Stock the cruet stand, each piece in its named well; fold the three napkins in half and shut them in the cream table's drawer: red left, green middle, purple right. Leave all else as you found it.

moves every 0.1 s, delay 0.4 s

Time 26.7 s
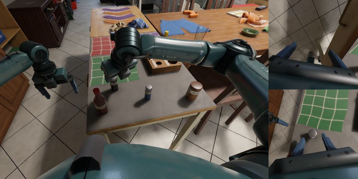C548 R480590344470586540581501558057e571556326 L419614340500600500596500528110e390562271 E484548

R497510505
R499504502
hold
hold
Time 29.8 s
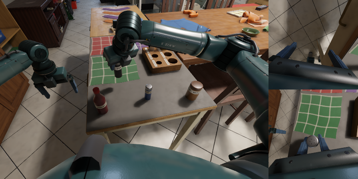C548 R484584356472587541584501554034e571553326 L419613340500600500596500528110e390562271 E484548

R530499531501507500500
R531499531500507500500
R532500531500507500500
R532500532501508500500
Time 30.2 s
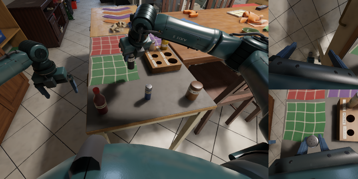C548 R497584370478587544590500545034e579552324 L419614340500600500596500528110e390562271 E484548

R531500531500508500500
R530499530500507500500
R529500530501507500500
R527503528501506500500
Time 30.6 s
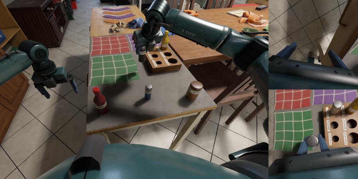C548 R511584384483587546594500535034e584551323 L419614340500600500596500528110e390562271 E484548

R522507524500505500500
R515511516
R507512508
R503508503
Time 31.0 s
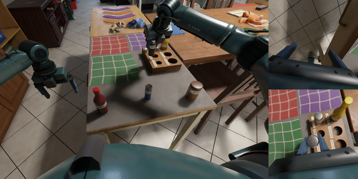C548 R524584398488587548597500524034e586550322 L419614340500600500596500528110e390562271 E484548

hold
R500500500
hold
R500500500
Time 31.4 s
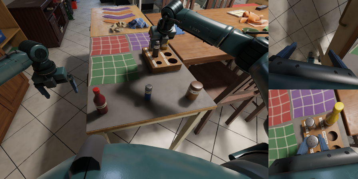C548 R530589404489587548598500521034e586551322 L419614340500600500596500528110e390562271 E484548

R500502500
R500504500
R500506500
R500506500
R500506499
R500506499
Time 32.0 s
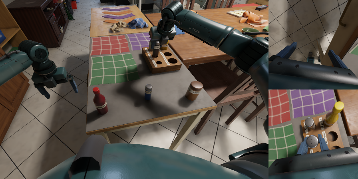C548 R530589404489587548598500521034e586552322 L419614340500600500596500528110e390562271 E484548

R500505500
R500505500
R499505499
R500505499
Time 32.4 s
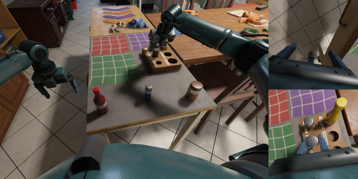C548 R530592404489587548598500521034e586553322 L419614340500600500596500528110e390562271 E484548

R500505500
R500506500
R500506500
R500505500
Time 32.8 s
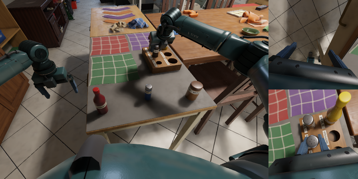C548 R529594404489587548598500521034e586554322 L419614340500600500596500528110e390562271 E484548

R500505500
R500500500
hold
hold
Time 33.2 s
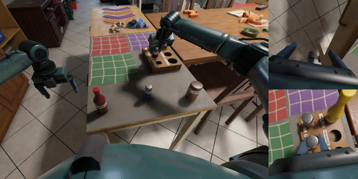C548 R530597404489587548598500521034e586555321 L419614340500600500596500528110e390562271 E484548

hold
hold
R500500500500500500504
R500500500500500500519
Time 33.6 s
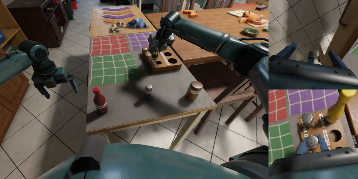C548 R530597403489587549598500521034e586555321 L419614340500600500596500528110e390562271 E484548

hold
hold
hold
hold
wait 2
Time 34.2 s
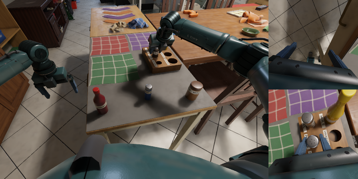C548 R530597403489587549598500521047e586555321 L419614340500600500596500528110e390562271 E484548

hold
R501490495500500500511
R501480489
R500472482500499500500
R497471476500498500500
R488475468500496500500
R479480461500493500500
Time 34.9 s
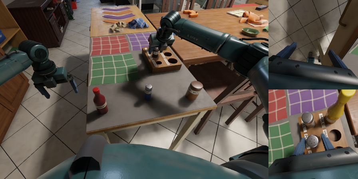C548 R530595403489587548598500521057e587554321 L419614340500600500596500528110e390562271 E484548

R475484458500492500500
R474486458499492500500
R473486458499491500500
R474487459500491500500
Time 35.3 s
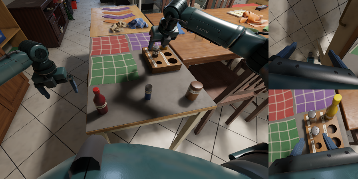C548 R528583392488587549597500524064e592550319 L419614340500600500596500528110e390562271 E484548

R473489458500492500500
R472491457499492500500
R473495457499493500500
R473497457500494500500
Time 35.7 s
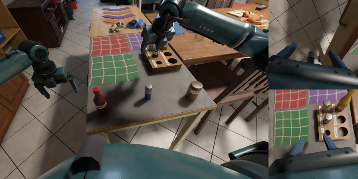C548 R517576374482586547593500536064e593548319 L419614340500600500596500528110e390562271 E484548

R472499457500493500500
R472500457499493500500
R472500458499494500500
R471500457499494500500
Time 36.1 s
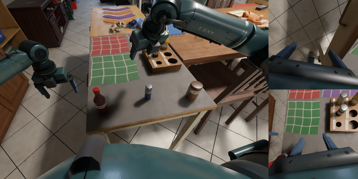C548 R505572355476586544588500547064e589546321 L419614340500600500596500528110e390562271 E484548

R472499457500493500500
R473500458500493500500
R472505461500494500500
R472513467499495500500
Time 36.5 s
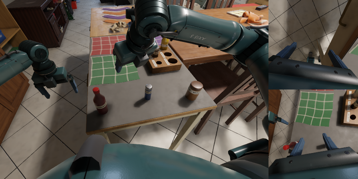C548 R493572336472586542583500555064e579546325 L419614340500600500596500528110e390562271 E484548

R478523483499497500500
R486530498
R491528504500499501500
R494521504
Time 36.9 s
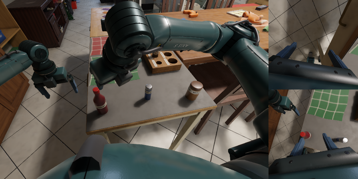C548 R480573317468586539578500563064e563544328 L419614340500600500596500528110e390562271 E484548

R497511503
hold
hold
hold
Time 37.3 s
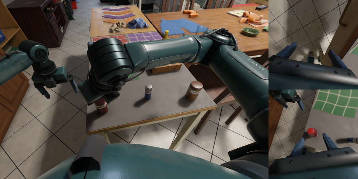C548 R473584313467587538576500565064e556550328 L419614340500600500596500528110e390562271 E484548

R499504501
R497508503
R495514506
R494517507
R493519508
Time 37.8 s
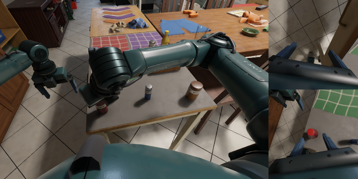C548 R472587314467587538576501565064e556551328 L419614340500600500596500528110e390562271 E484548

R493518507
R495513505
R497509503
hold
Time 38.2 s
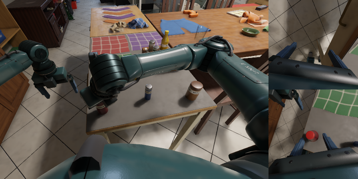C548 R470592317467587538576501565064e556554328 L419614340500600500596500528110e390562271 E484548

hold
R500500500
hold
R500500500500500500493
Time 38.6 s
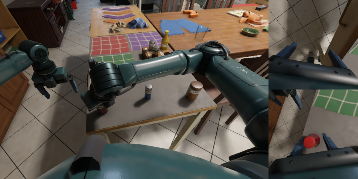C548 R468598319467587538576501565064e555557327 L419614340500600500596500528110e390562271 E484548

hold
R500500500500500500493
hold
R500500500500500500493
hold
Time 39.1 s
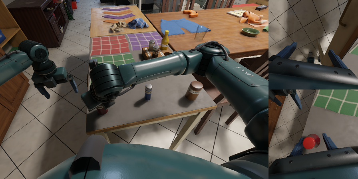C548 R468599319467586538576501565059e556557327 L419614340500600500596500528110e390562271 E484548

R500500500500500500493
hold
R500500500500500500493
hold
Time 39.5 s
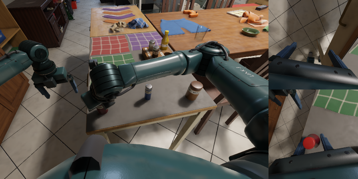C548 R468599319467586538576501565045e556557327 L419614340500600500596500528110e390562271 E484548

hold
R500500500500500500504
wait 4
R500491500
R500481500
R501471501
R504466503500501500500
R513471513500503500500e512488501
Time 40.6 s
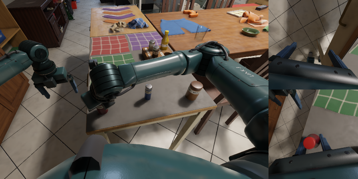C548 R468599319467586538576501565041e555557327 L419614340500600500596500528110e390562271 E484548

R523480522500504500500
R530490527500506500500
R532496528500506500500
R533499529500506500500
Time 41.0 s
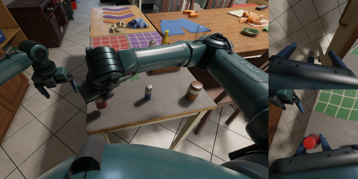C548 R469588320467587538576501565041e555551328 L419614340500600500596500528110e390562271 E484548

R533499530500507500500
R532499530501507500500
R532500529501506499500
R533500529500506499500
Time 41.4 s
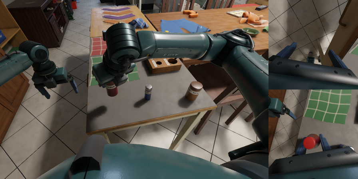C548 R481582330470587540581501559041e569549327 L419614340500600500596500528110e390562271 E484548

R533499529500506500500
R533498529500506500500
R533498529500507500500
R532499529500507500500
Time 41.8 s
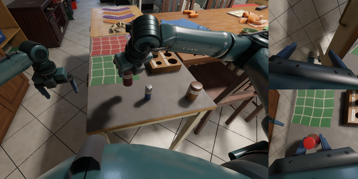C548 R495582344474586543586500551041e583549323 L419614340500600500596500528110e390562271 E484548

R532500529500506500500
R532499529501506500500
R533498529501507500500
R532498529500506500500
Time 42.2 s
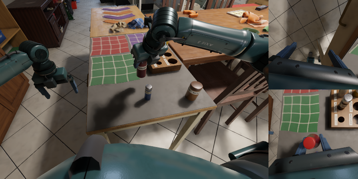C548 R509582357478587545590500543041e594549318 L419614340500600500596500528110e390562271 E484548

R532499529500506500500
R533499529500506500500
R533499529501506500500
R532499530501507500500
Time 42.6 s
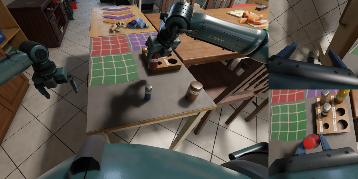C548 R524582369483587547594500534041e601548314 L419614340500600500596500528110e390562271 E484548

R528499531500507500500
R521500535500506500500
R514501538501505499500
R508504536501504499500
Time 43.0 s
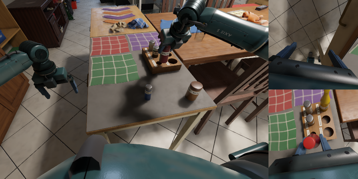C548 R538582383487587548597501525041e604548311 L419614340500600500596500528110e390562271 E484548

R505506531500503500500
R502510521
R500513510
R499509502
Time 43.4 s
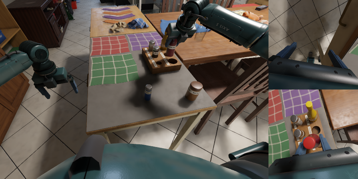C548 R548582398492587549599500516041e600548314 L419614340500600500596500528110e390562271 E484548

hold
R500499500
hold
hold
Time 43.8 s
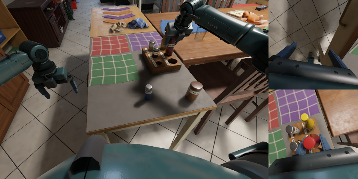C548 R549587407493587549599500514041e594549318 L419614340500600500596500528110e390562271 E484548

R498501499
R498504499
R498505500
R499505500
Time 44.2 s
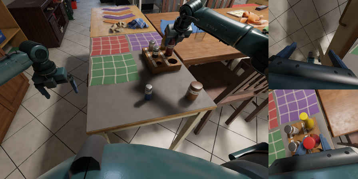C548 R549588408493587549599500514041e594550318 L419614340500600500596500528110e390562271 E484548

R500505500
R500505500
R500505500
R500505500
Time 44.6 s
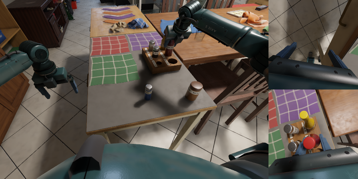C548 R549589408493587549599500514041e594550318 L419614340500600500596500528110e390562271 E484548

R500505500
R500505499
R500505499
R500505500
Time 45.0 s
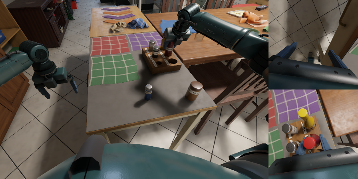C548 R549592408493587549599500514041e594551318 L419614340500600500596500528110e390562271 E484548

R500505500
R500505500
R500505500
R500500500
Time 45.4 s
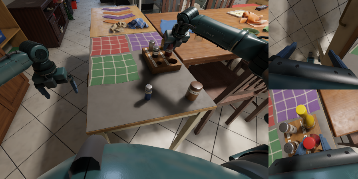C548 R549594408493587549599500514041e594552318 L419614340500600500596500528110e390562271 E484548

hold
hold
hold
hold
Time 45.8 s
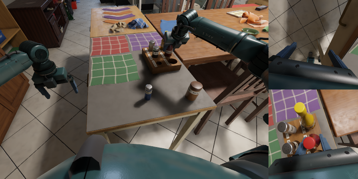C548 R549596408493586550599500514041e594553318 L419614340500600500596500528110e390562271 E484548

hold
R500500500500500500518
hold
hold
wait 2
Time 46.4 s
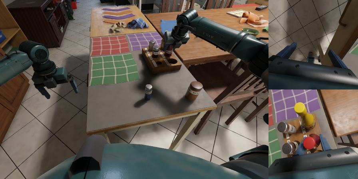C548 R549596408493587549599500514041e594553318 L419614340500600500596500528110e390562271 E484548

hold
R501491495500500500494
R502482490
R502473485
R501469481
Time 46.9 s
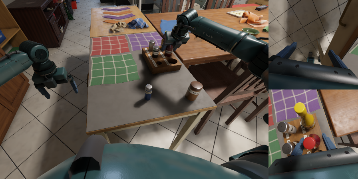C548 R549596408493587549599500514059e594553318 L419614340500600500596500528110e390562271 E484548

R497470473500498500500
R491477466500496500500
R485486461500495500500
R481493458499495500500
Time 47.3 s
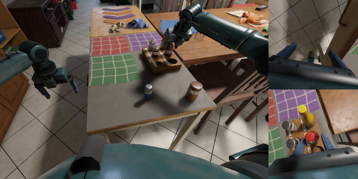C548 R549589404493587550599500514053e597550316 L419614340500600500596500528110e390562271 E484548

R480497457499494500500
R480498457500494501500
R481500458500494501500
R480502458499494500500
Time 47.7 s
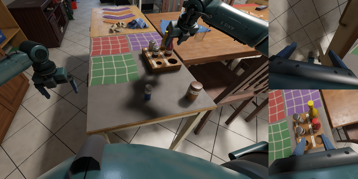C548 R546578390490586550598500518053e604547311 L419614340500600500596500528110e390562271 E484548

R479504457499494500500
R480506458499494500500
R480507458499494500500
R481507458499495500500
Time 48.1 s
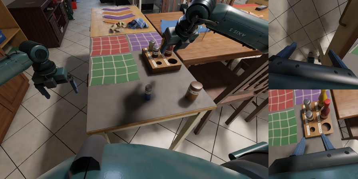C548 R537577371486586549596501527053e609547307 L419614340500600500596500528110e390562271 E484548

R481506458500495500500
R481507458500494500500
R482511464499495500500
R485514472499497500500
